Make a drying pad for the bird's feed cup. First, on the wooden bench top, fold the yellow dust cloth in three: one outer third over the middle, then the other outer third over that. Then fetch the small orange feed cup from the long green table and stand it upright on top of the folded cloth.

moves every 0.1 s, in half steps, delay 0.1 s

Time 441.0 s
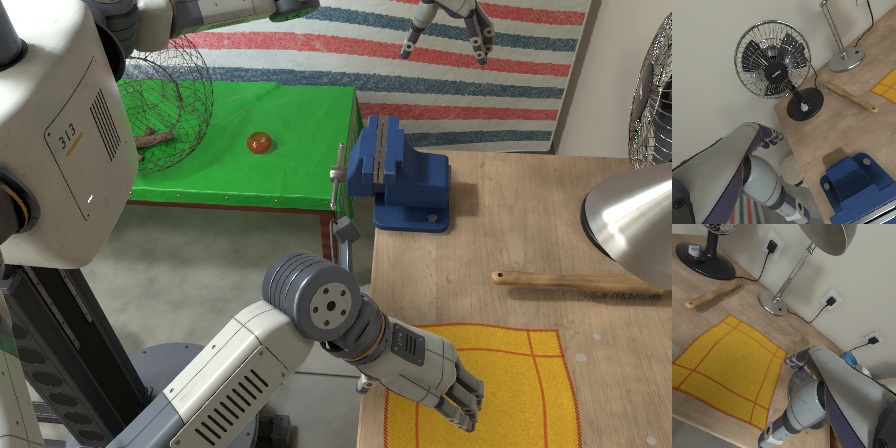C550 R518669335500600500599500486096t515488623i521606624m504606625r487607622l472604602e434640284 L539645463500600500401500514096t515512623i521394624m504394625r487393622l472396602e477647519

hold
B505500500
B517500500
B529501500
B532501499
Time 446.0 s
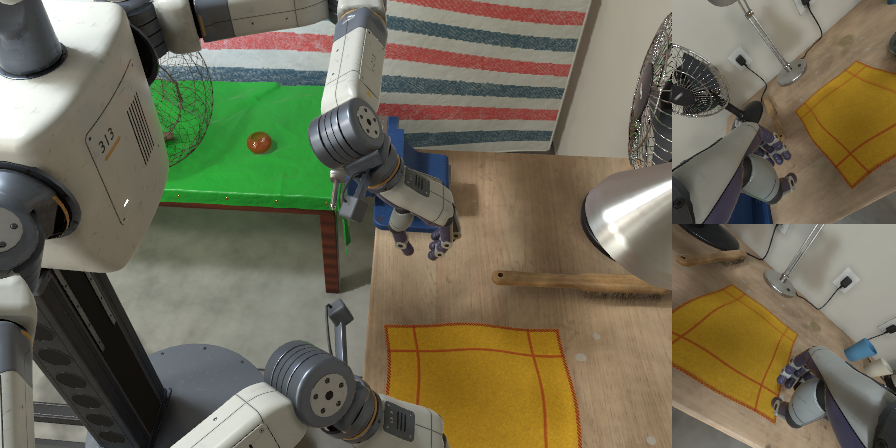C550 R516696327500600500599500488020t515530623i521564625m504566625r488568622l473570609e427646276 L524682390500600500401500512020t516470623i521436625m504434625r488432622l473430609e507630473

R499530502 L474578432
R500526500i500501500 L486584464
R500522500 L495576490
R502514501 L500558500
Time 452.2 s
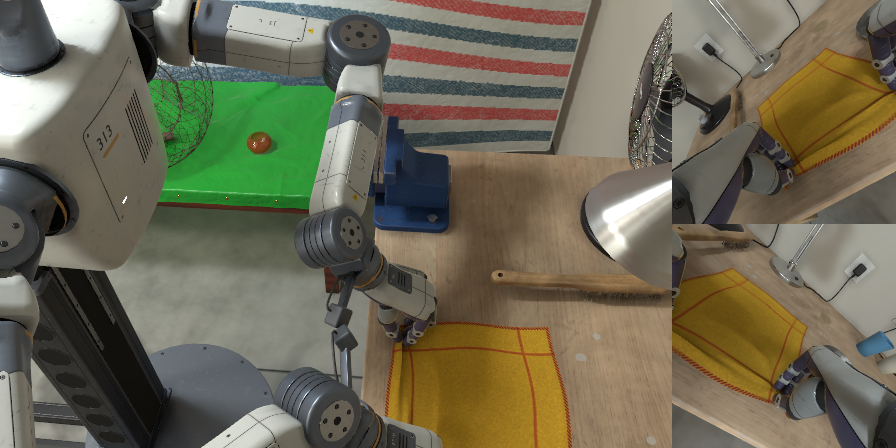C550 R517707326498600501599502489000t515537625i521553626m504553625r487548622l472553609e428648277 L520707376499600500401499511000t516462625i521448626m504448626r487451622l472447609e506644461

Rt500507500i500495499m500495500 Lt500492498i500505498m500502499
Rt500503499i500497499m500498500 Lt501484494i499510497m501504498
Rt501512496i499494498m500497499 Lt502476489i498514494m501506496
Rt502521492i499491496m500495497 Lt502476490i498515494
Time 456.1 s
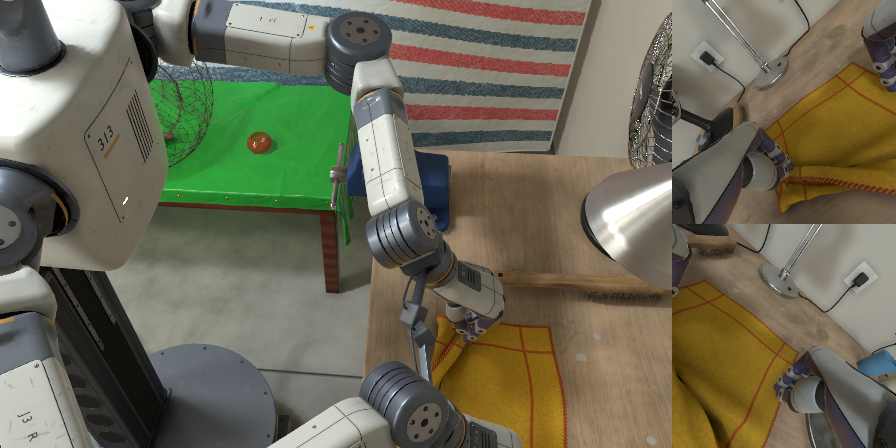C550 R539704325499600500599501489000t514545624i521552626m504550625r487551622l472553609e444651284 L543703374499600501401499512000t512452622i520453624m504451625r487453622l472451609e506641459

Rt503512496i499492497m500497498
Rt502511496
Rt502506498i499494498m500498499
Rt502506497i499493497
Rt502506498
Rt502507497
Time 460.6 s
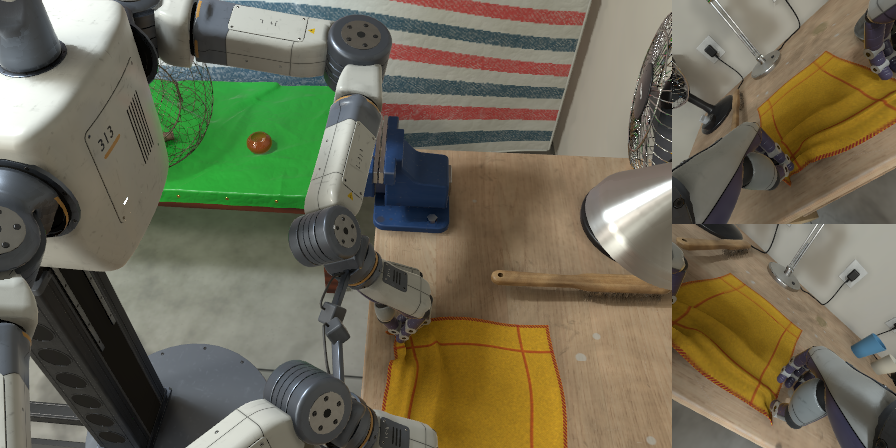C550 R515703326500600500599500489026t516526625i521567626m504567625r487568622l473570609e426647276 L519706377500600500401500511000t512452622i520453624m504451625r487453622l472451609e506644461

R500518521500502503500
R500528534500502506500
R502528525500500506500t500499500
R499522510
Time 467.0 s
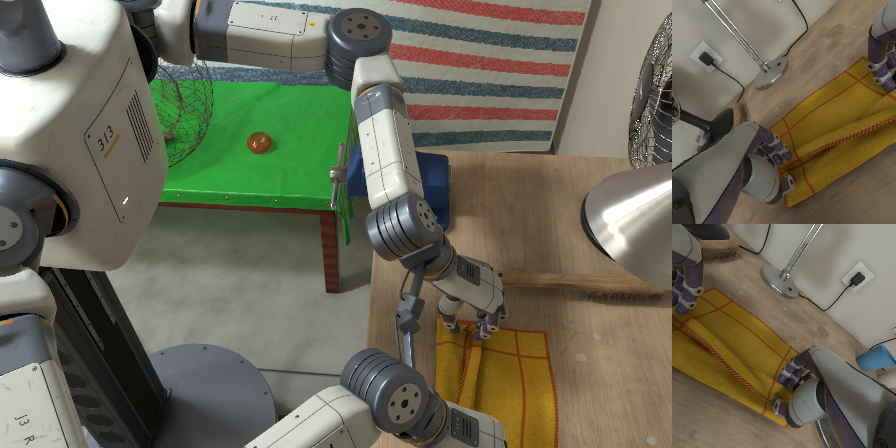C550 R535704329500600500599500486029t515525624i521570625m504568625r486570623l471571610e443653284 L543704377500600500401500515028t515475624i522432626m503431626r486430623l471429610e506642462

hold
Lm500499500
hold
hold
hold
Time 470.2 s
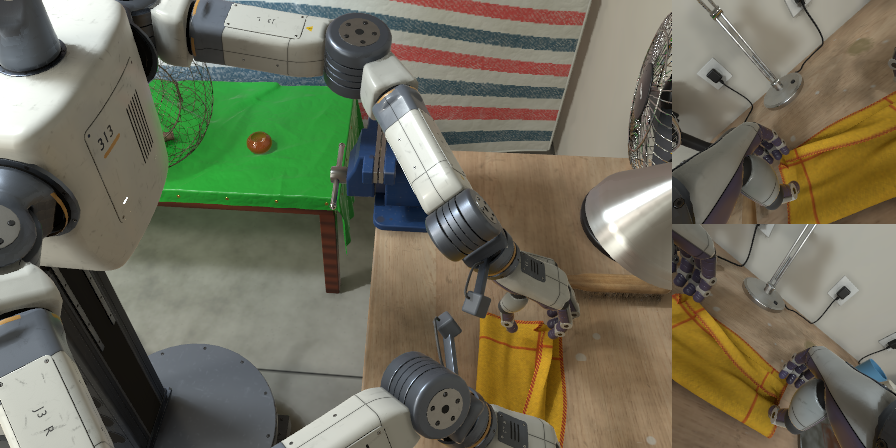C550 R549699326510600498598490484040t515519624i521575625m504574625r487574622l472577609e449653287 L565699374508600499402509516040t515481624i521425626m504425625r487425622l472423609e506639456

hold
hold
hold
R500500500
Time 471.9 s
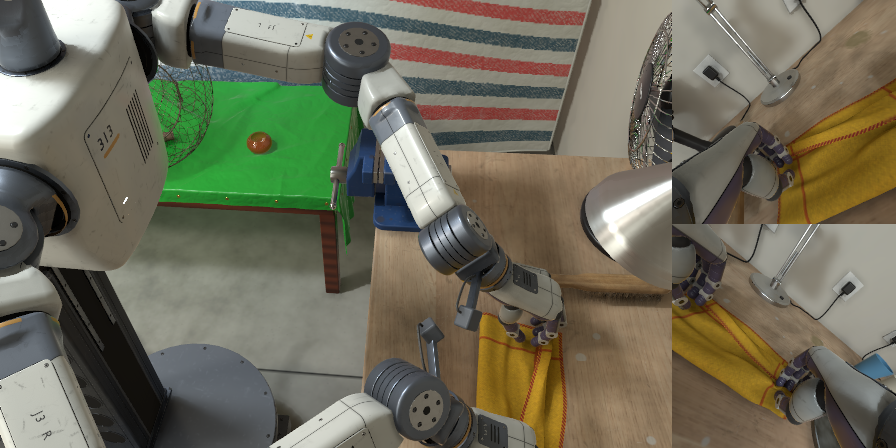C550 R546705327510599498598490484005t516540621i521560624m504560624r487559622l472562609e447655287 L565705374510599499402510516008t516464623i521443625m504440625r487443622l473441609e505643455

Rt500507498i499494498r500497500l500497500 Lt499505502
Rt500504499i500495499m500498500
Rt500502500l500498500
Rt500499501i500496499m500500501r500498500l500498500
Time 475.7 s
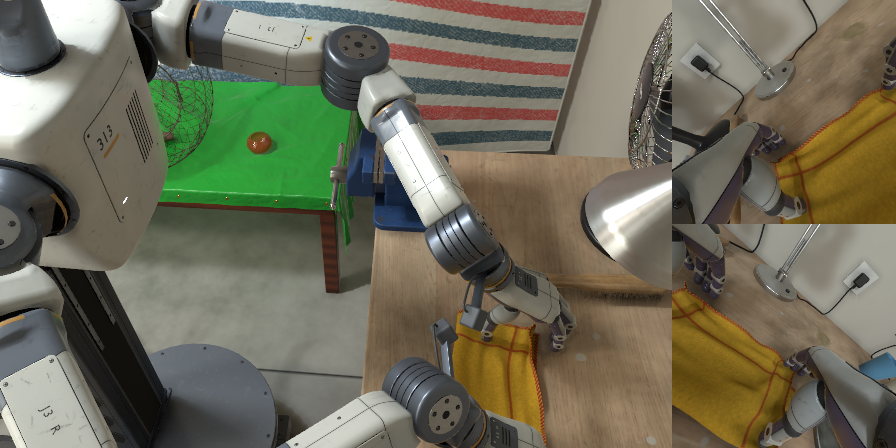C550 R547707327502600499599498485089t516494625i521596626m504600625r487596622l472597606e450654288 L563707374502600500401502515080t515501624i521406626m504406625r488405621l472405607e505644454

Rr500497500l500498501
Rm500499500l500498501
Rr500498500
Rt500499500m500499500 L502504501
R504492498r500499500l500499500 L502498501t500498500
R510476498501502498500 L502490501
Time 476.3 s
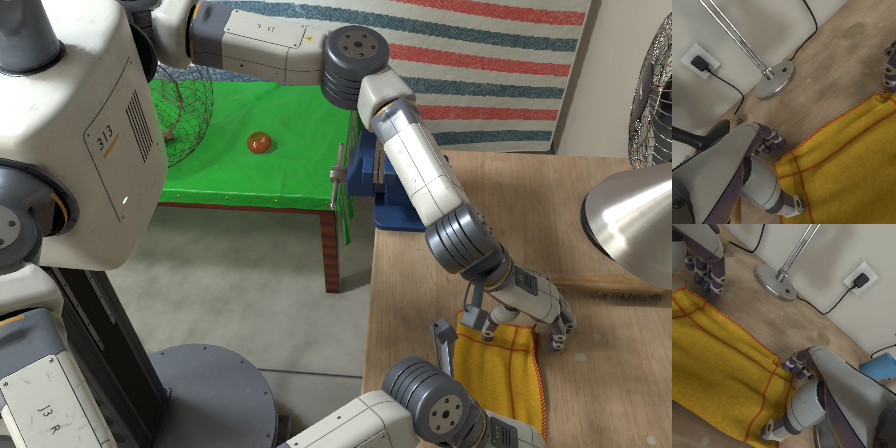C550 R547707327501600499599498485085t515496625i521594626m504597625r487591622l472593608e450654288 L563707374502600500401502515080t515500625i521406626m504406625r488405621l472405607e505644454

R523468498 L506484500
R537472497502500501500t500495499i500507500m500506500r500509500l500511495 L511482499500502500500t500501500
R545482497i500509499 L516486500t500502500
R548490497500500503500m500505500r500509500 L517490502500500503500
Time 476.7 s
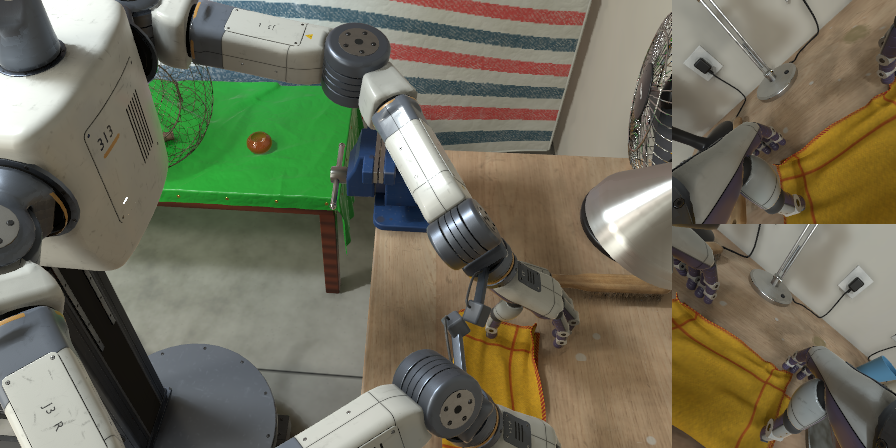C550 R552701327501600500599499485093t515492624i521600626m504600625r487596622l472598605e455652291 L564704374502600500401502516078t515499625i521406626m504406625r488405621l472405607e505642454

R537494497r500506500 L514496502500500503500
hold
hold
L498498499
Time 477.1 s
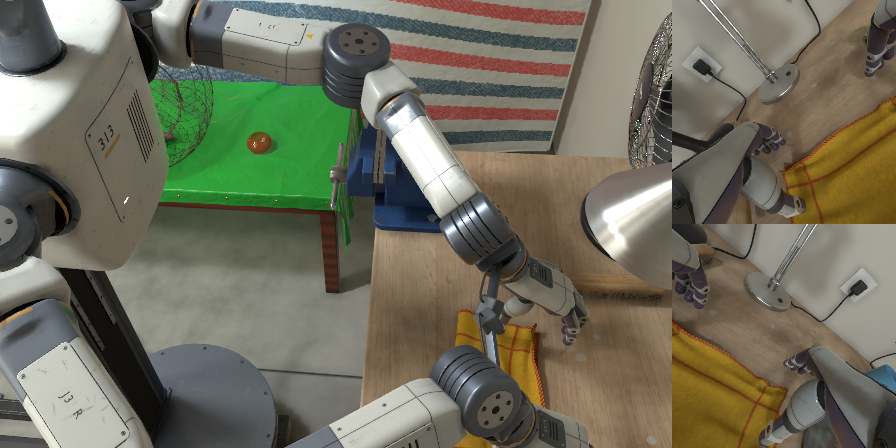C550 R558700326500600500599500485096t515490624i521601626m504603625r487604622l472603603e458652294 L567703375501600500401501516080t515500625i521406626m504406625r488405621l472405607e505642453

R500500500
R500502500t500507501i500498500m500494500r500495500l500498501 Lt500495500i500505500m500506500r500506500l501505502
R490508499500500506500t500513500i500491499m500488500r500489500l500493504 L500504503t500489500i500511500m500512500r500512500l501511502
R480516499501500511500t500512500i501493499m500488500r500489500 L497508503502500501500t500489500i500511500m500512500r500512500l500511502
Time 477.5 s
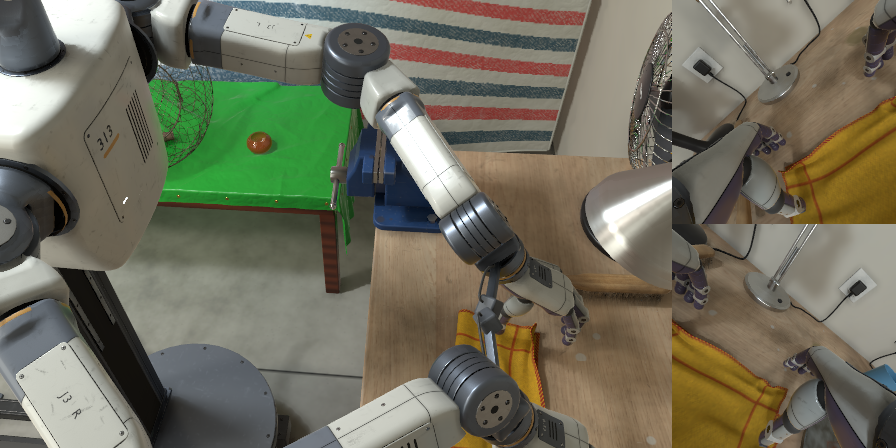C550 R558700326500600500599500484089t515495625i520598627m504599625r487601622l472601604e458652293 L566703374501600500401501516073t515498625i521409626m504410625r488409621l472408608e505642453

R483518498502500510500t500510499i501494498m500488500r500489500l500494503 L497512503t500490500i500510500m500512500r500512500l500512500
R493520499t500512500i500491499m500488500r500489500l500492503 L499512502t500490500i500511500m500512500r500512500l500511500
R500518500t500513500i500488500m500488500r500489500l500491502 L500512500t500490500i500511500m500512500r500512500l500511500
R502514501t500512500i500487500m500488500r500488500l500489501 L500510500t500490500i500513500m500511500r500510500l500506500
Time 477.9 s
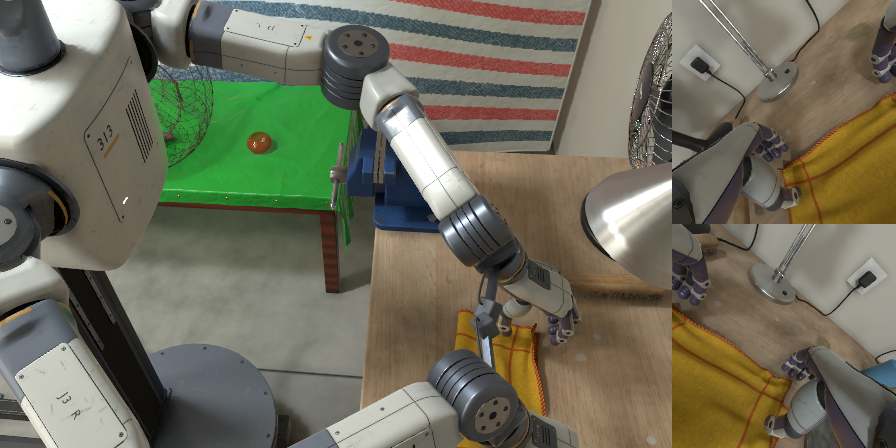C550 R555704326495600501599505484063t515508624i521588625m504585625r487587622l472593608e458653293 L566705375500600501401500516048t515486625i521422626m504424625r488424622l473423609e505643453

R500508500t500510500i500488500m500488500r500488500l500487500 L500506500t500490500i500506500m500505500r500505500l500505500
Rt500509500i500488500m500489500r500488500l500488500 Lt500496500i500505500m500503500r500503500l500504500
Rt500508500i500495500m500495500r500494500l500488500 Lt500496500
Rt500502500i500495500m500497500r500495500l500495500 Lt501495499i500505499m500502500r500507500l500507500
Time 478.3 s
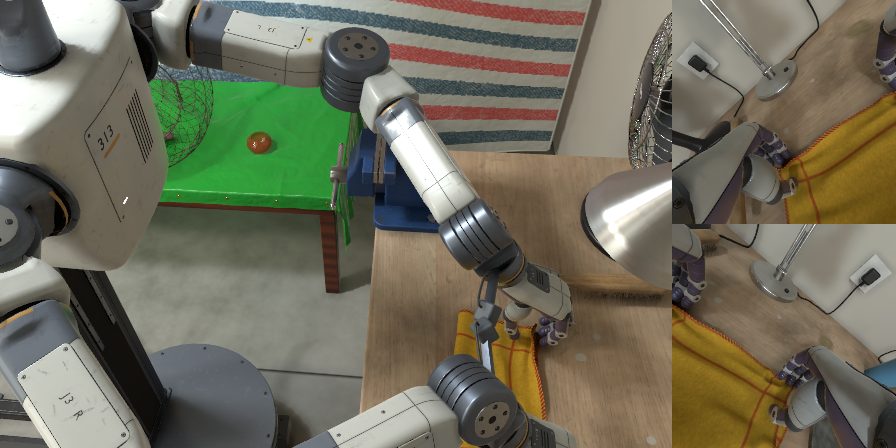C550 R555706326495600501599505484030t515524624i521570625m504568625r487570622l472575609e458653294 L566706375500600501401500516026t515474625i521433626m504434625r488433622l472432609e505644453

Rt500502500l500496500 Lt500499499i500502499m501500500r500502500l500501500
Rt500504499m500498500r500494500l500494500 Lt500499500i500499500m500500501r500499500l500498500
Rt500500499i500500501m500499500r500498500l501497500 Li500498500m500499500l500497500
Rt501507498i500496499m500498499r500495500l501495500 Lr500498500
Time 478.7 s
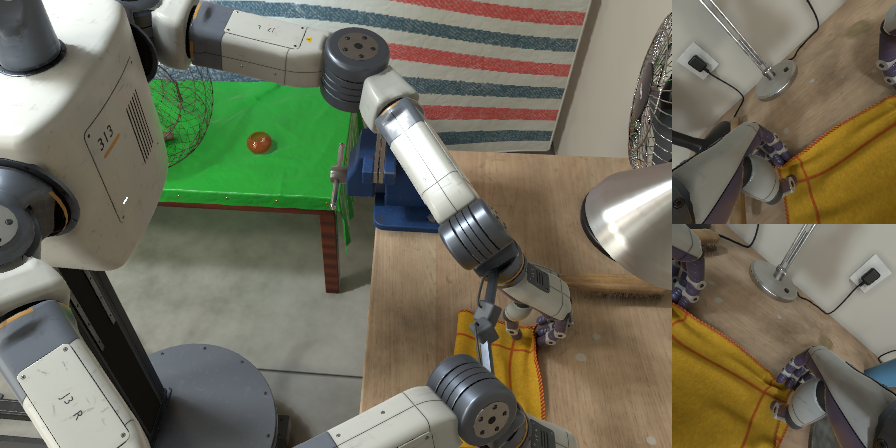C550 R555706326495600501599505484025t515527624i521567625m504566625r487566622l472568609e458653293 L566706375500600501401500516022t515472624i521436625m504435625r488436622l472433609e505644453

R500504500t500499501i500499500m500501500r500503500l500502500
R500514500t500499501m500501500l500503500
R500518500 Lm500501500
R500516500
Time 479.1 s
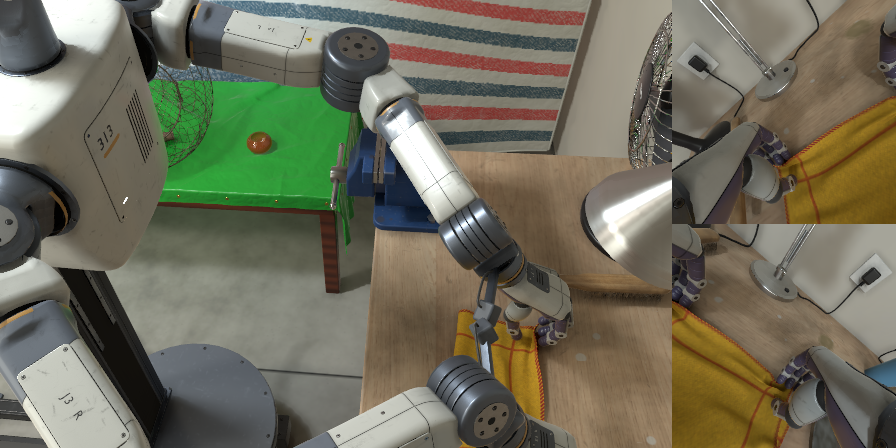C550 R555706326495600501599505484023t515528624i521566625m504566625r487566622l472568609e458654294 L566706375500600501401500516022t515471625i521435625m504434625r488434622l472432609e505644453

R497514500499500502500
Ri500502500m500501501
hold
hold
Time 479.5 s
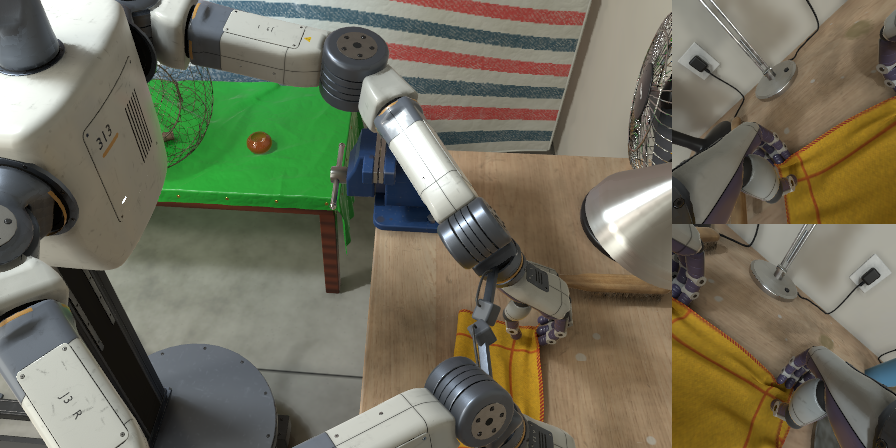C550 R555707326496600500599504484023t515528624i521565625m504566625r487567622l473569609e458654294 L566706375500600500401500516022t515471625i521435625m504435625r488434622l472432609e505644453

Ri500502501
Rm500502501
Ri500503501
R497512500500500500500
Rm500502502
R498512499500500503500
hold
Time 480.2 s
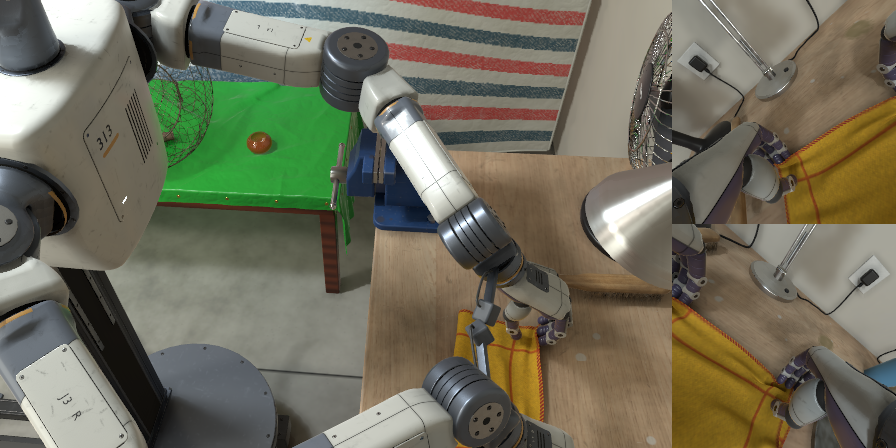C550 R555707326497600500599503484023t515528624i521566625m504566625r487567622l473569609e457654293 L566706375500600500401500516022t515471625i521435625m504435625r488434622l472432609e505644453

hold
Rt500504500i500496500m500496500r500494500l500495500 Lt500495500i500504500m500505500r500505500l500505500
Rm500495500
Rt500504500i500495500m500495500r500494500l500495500 Lt500495500i500504500m500505500r500505500l500506500
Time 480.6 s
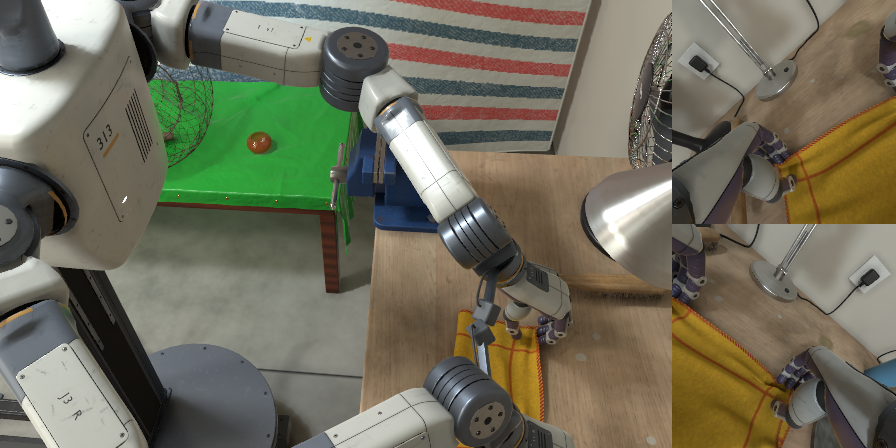C550 R555707326497600500599503485020t515529624i521565626m504564625r487564622l472566609e457654294 L566706375500600500401500516017t515469625i521437625m504438625r487437622l472435609e505644453

Rt500504500i500494500m500495500r500494499l500495500 Lt500495500i500504500m500505500r500505500l500506500
Rt500504500i500494500m500495500r500494500l500495500 Lt500495500i500504500m500505500r500505500l500506500
Rt500504500i500493499m500495500r500494500l500495500 Lt500495500i500504500m500505500r500505500l500506500
Rt500504500i500492499m500495500r500495500l500495500 Lt500495500i500504500m500505500r500505500l501506500
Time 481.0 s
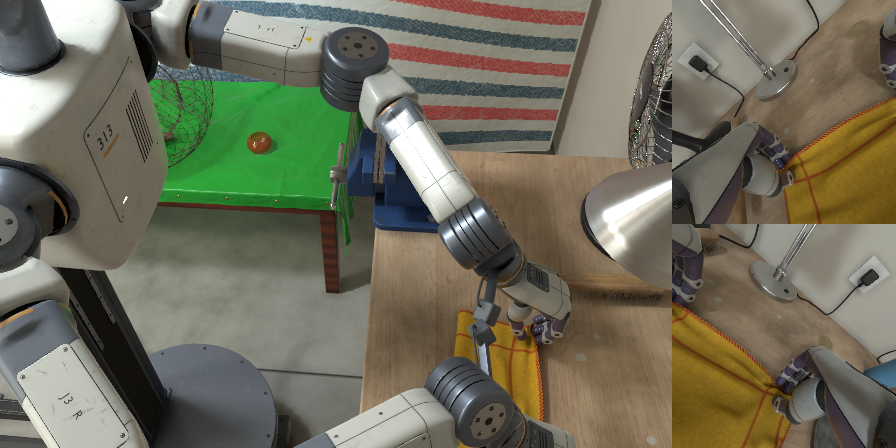C550 R555707326497600501599503484012t515533624i521562626m504558625r487557622l472560609e457654294 L566706375500600500401500516006t515464625i521441625m504443625r487442622l472442610e505644453

Rt500504500i500492499m500495500r500494500l500495500 L501502498t500495500i500504500m500505500r500505500l501506500
Rt500505500i500494500m500495500r500494500l500495500 L501506498t500494500i500505500m500505500r500506500l500506500
Rt500505500i500494500m500495500r500495500l500495500 L501510498t500494500i500505500m500505500r500506500
Rt500506500i500494499m500495500l500495500 L501512498t500494499i500506499m500505499
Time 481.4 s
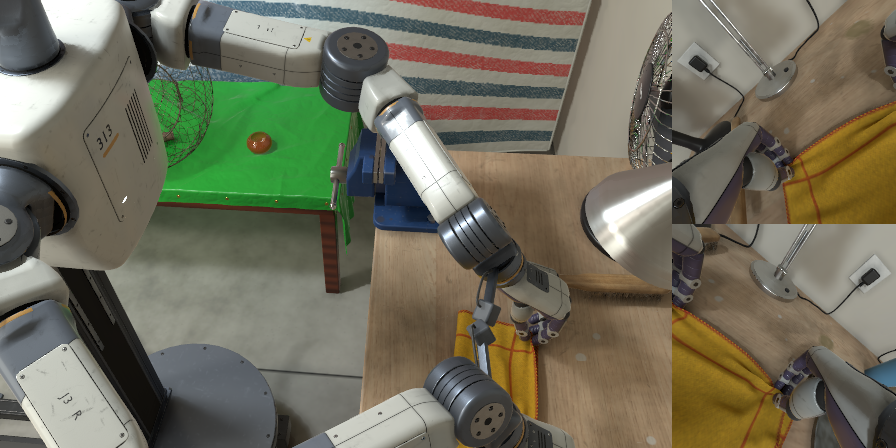C550 R555707326496600501599504484001t515537625i521555626m504552625r487550622l472554609e457654294 L566706375500600500401500516000t515459625i521445626m504449626r487449622l472449610e504644453

Rt500507499i500493498 L503514500t500497499i500507499
Rt500509497m500498499l501498500 Lt500489497i500505498
Rt501517493i499490496m501495497 Lt501480494i499508497m500505497
Rt502525490i498486494m501493496 Lt502473490i498512495m501507496
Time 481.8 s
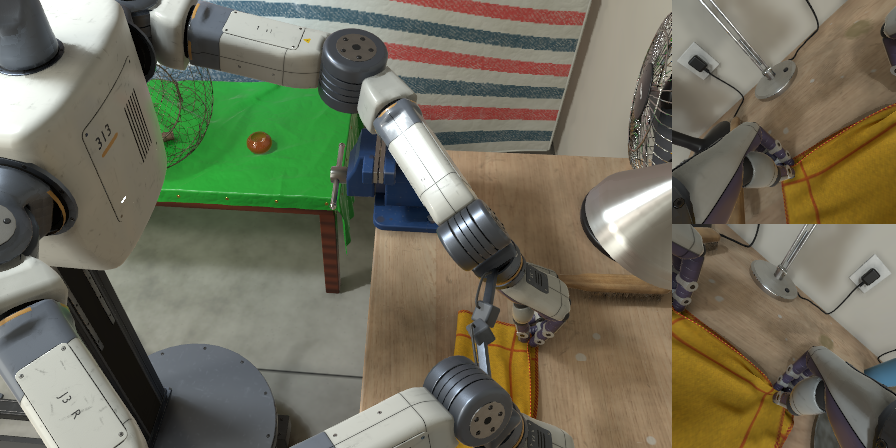C550 R555707326496600501599504484000t515539625i522552626m504549626r487547622l472549609e458654294 L566707375501600500401501516000t515459626i522447626m504450626r487453622l472452610e504644452

Ri498486494 Lt502472488i498514494m501508495
Rt502525490 Lt502472489m501508496
hold
hold
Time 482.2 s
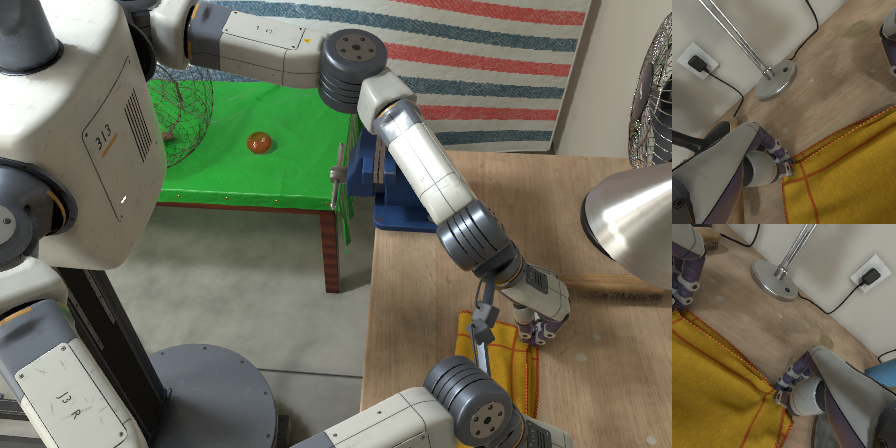C550 R554707326496600501599504485000t515540625i521551626m504549626r487547622l473549609e458654294 L566707375501600500401501516000t515457626i520446626m503450626r487453622l472452610e504644452

R498498499498500499500 L500498500
R496482499498500496500 L499482502500498503500
R494470500500500494500 L496470502
R493466502500500494500 L493464502
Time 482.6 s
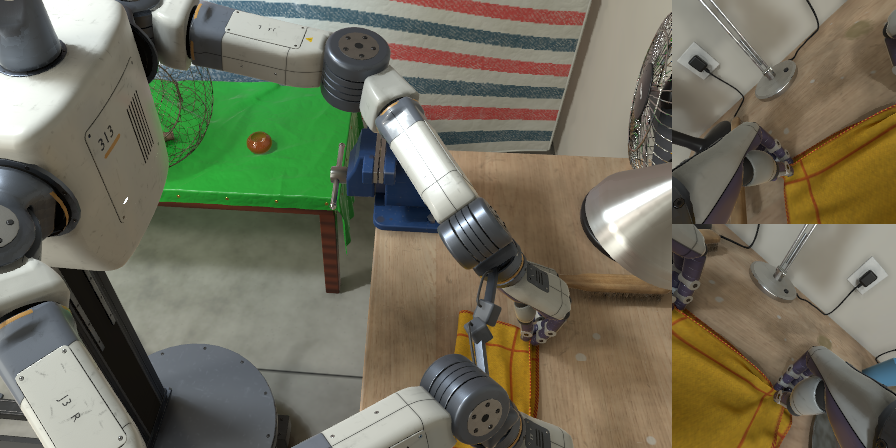C550 R554705326497600500599503484000t515540625i521552626m504548625r487547622l473549609e457654293 L566705375499600500401499515000t515457625i520446626m503450626r487453622l472452610e505644453

R493476502 L493476502
L496492502
hold
hold
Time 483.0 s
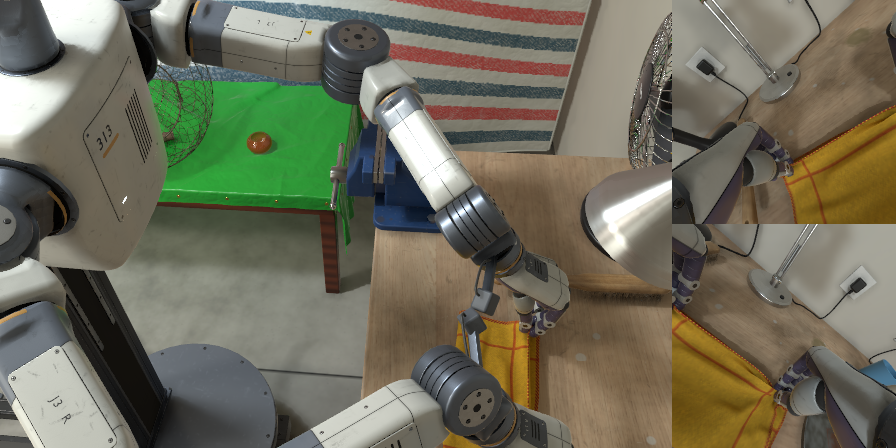C550 R553701326499600500599501484000t515540625i521552626m504548625r487547622l473549609e455652291 L565701375499600500401499515000t515457625i520446626m503450626r487453622l472452610e505642454

hold
hold
hold
hold
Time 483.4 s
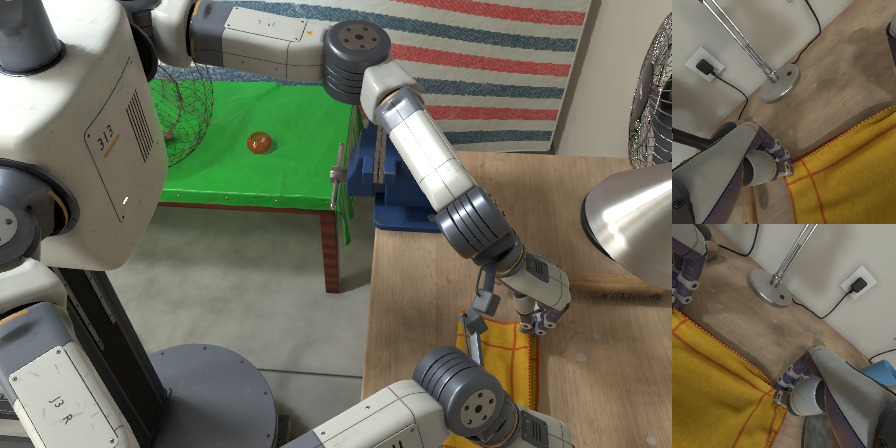C550 R553701326499600500599501484000t515540625i521552626m504548625r487547622l473549609e455652291 L564701375499600500401499515000t515457625i520446626m503450626r487453622l472452610e505642454

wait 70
R493484502501502498500 L494486500500502500500
R485468503 L487470502
R476452503500504497500 L476452506498504499500
R466446505498504499500 L468444507498504499500e507470532
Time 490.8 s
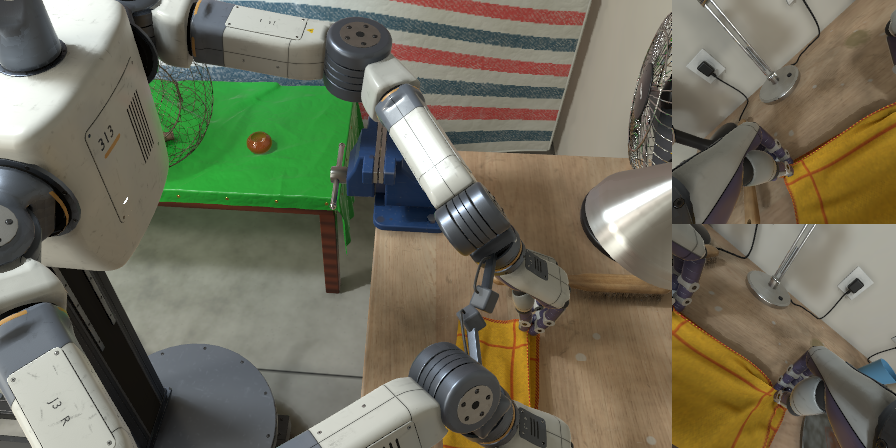C550 R552698327500600500599500484000t515540625i521552626m504548625r487547622l473549609e454651290 L564699375499600500401499516000t515457625i520446626m503450626r487453622l472452610e506640456

R457448510500504500500 L460446510500504500500e507466532
R450456512502504501500 L455452512502504501500e505468531
R443464514500504500500 L447460512502504501500e504476532
R440470514500504500500 L443466514500504500500e502482534
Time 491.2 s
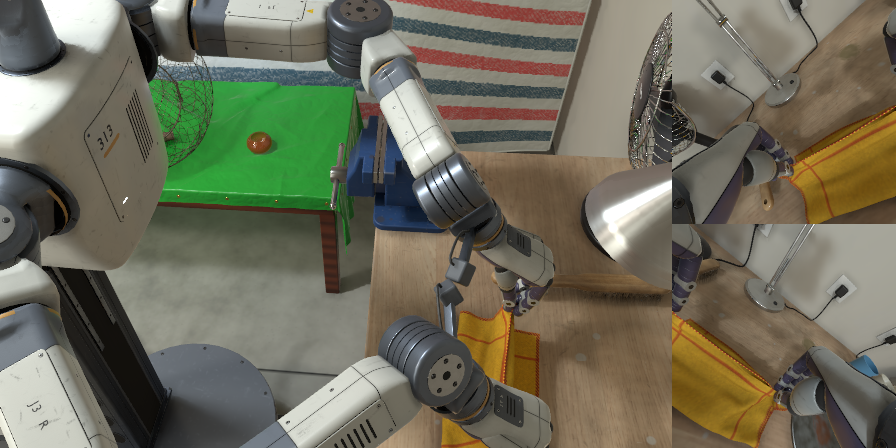C550 R544688328501600500598499481000t515540625i521552626m504548625r487547622l473549609e450647286 L556688377500600500402500519000t515457625i520446626m503450626r487453622l472452610e507634462

R435482517500504500500 L437476517500504500500e502486531
R432494518500504503500 L436486519500504500500e501490533
R432508518500504503500 L435500517502504501500e499500531
R437518517 L436510516500504503500e499502528
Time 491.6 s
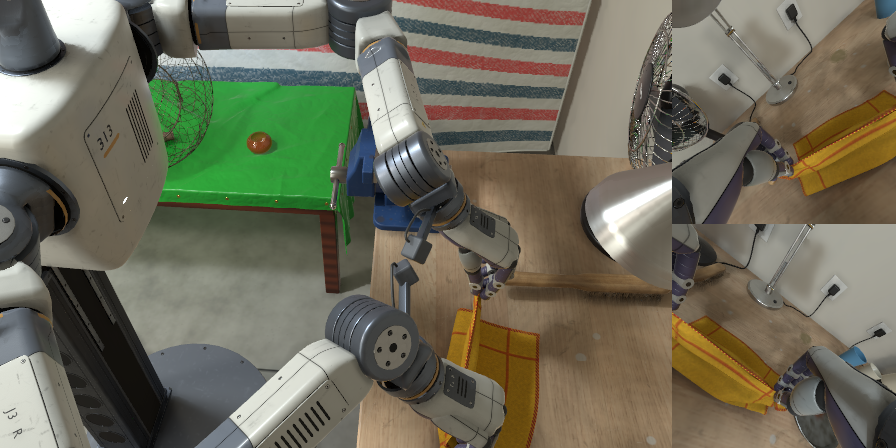C550 R529684332501600500597499478000t515540625i521552626m504548625r487547622l473549609e442645281 L542683381501600500402501522000t515457625i520446626m503450626r487453622l472452610e507631470

R440534517500502500500 L439524516500504503500
R446542517 L443534517
R450542515 L449538516
R453540515 L454540513
